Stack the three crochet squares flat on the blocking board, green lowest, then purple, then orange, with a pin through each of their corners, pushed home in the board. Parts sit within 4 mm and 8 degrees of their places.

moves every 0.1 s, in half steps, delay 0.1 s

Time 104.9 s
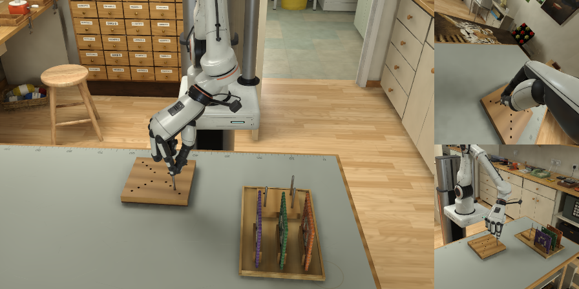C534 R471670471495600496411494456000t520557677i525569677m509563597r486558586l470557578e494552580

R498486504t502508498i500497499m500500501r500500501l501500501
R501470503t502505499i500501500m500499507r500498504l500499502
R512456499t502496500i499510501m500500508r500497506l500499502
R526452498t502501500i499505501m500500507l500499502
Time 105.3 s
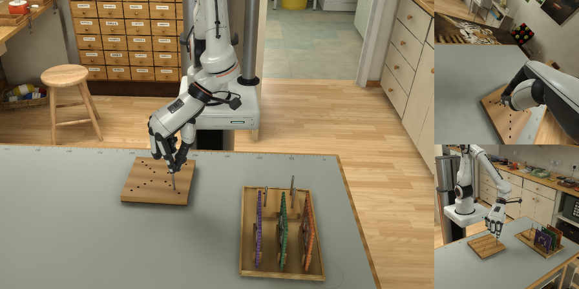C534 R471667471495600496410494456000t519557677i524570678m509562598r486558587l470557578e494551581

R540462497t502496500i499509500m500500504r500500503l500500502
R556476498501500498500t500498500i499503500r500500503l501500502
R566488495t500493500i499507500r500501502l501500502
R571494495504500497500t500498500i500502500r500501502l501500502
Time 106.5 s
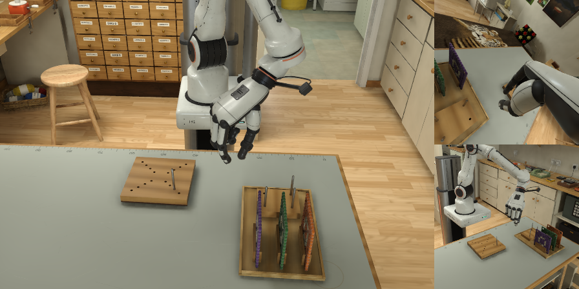C534 R512657469496600498410496456009t521545677i522587678m509562606r486557594l469555585e503553576

R572498493502500496500t501498500i500503500
R571496491502500496500
R568502491
R566510495502498496500t500501500i499500500
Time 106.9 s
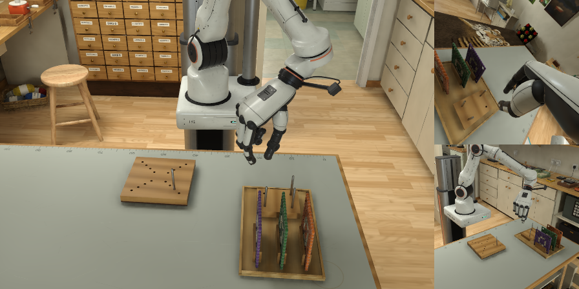C534 R528657468498600500410498456012t521543677i522590678m509562606r486557594l470555585e509556571

R566518495
R564524496t500502500i500498500
R551526498t500504499i501497499m500500499r500500499l500500499
R535520498t500501500i500499500r500500499l501500500
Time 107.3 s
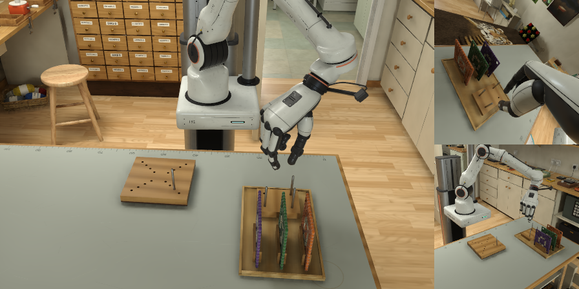C534 R543661466498600501410499456011t522544677i522589678m509562606r486557594l470555585e517560565

R514508499r500499500l500500501
R502500501m500500501r500500501l500500501
hold
hold
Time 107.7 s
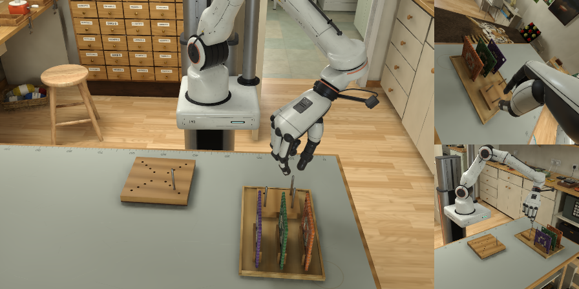C534 R548664466499600501410499456009t522545677i522589678m509562605r486557594l470555585e519562563

hold
Rr500500499
hold
hold
R497498501
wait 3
R496506503
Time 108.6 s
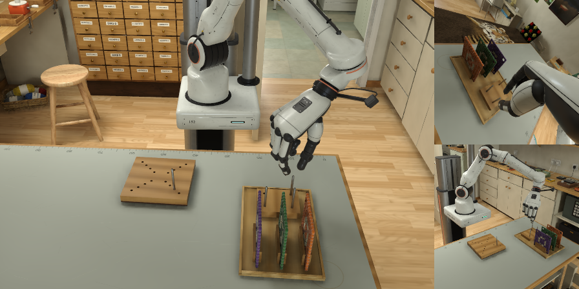C534 R548664466499600500410499456010t522544677i522589678m509562606r486557594l470555585e519562563

R495514502t500502500i500498500
R495522502t500504499i500496499m500500499l500500499
R496526503t500502500i500498500
R496530503t500503499i500498499
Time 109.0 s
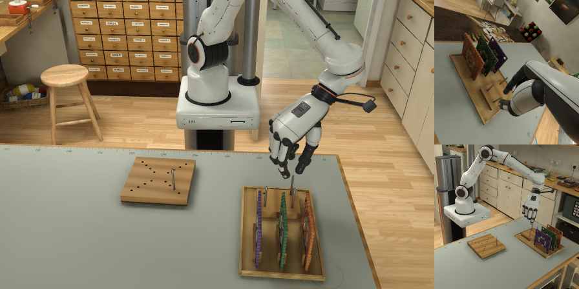C534 R548668466499600501410499456006t522547676i522586678m509562605r486557594l469555584e520563562

R497530501t500506498i501494498m500500496r500501497l501501497
R497524501t500501500i500499500m500500501r500500501l501500500
R496516503t500504499i500497499m500500499r500500499l501500499
R496506503t500508498i501492498m500500496r500500496l500501497
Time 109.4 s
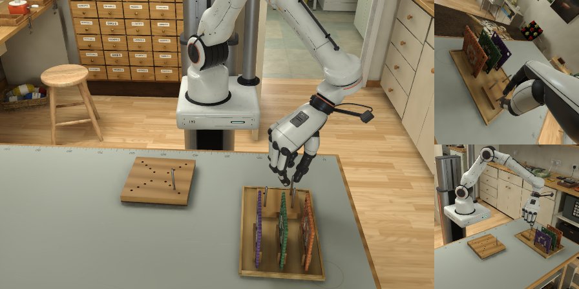C534 R548674465499600501410499456001t522550676i523583677m509562604r486557593l470556583e521564560

Rt501511497i502489497r500500496l501500496
R499498502i501493498m500500495r500500496l501501496
Rt500501500i500501500m500500496r500501496l501501497
Rt500497501i499503501m500500496r500501496l500501497
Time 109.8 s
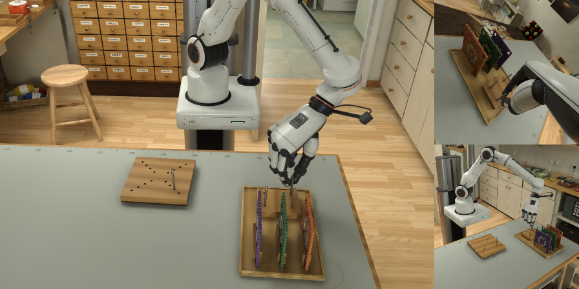C534 R547675466499600500410499456000t522556674i523577676m509562598r486557588l470557579e521564560

R502498501t500496501i499504501m500500496r500501496l500501497
R504498502t500499501i499501501m500500498r499502498l500500499
R504498502t501504499i501496499
Rt501509498i501492498m500501498r499502498l500500499
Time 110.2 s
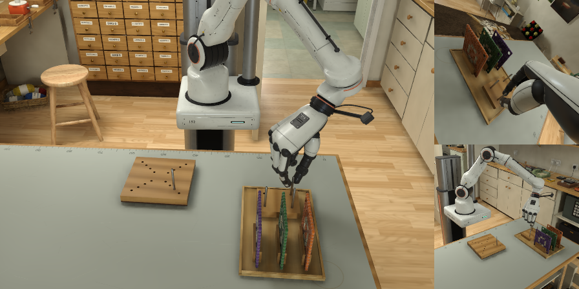C534 R548675466499600500410499456000t522553675i523580677m510562594r486559584l470558576e521564560

Rt500501502i500501502m499500512r500498510l501498509
Rt499499501i499503501m499499511l501498508
Rt500503498i500498498m500500505r500499504l501499503
Rt501509496i501492496m500500495r500500496l501501496
